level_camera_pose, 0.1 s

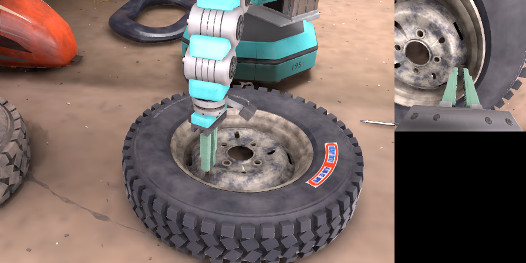R 27 593 742, 0 100 0, -50 0 -86, 12. Camera 714, 0 57 82, 100 -1 0
R507648435500600500450500414012

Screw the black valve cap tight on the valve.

R507648436500600500427500431010
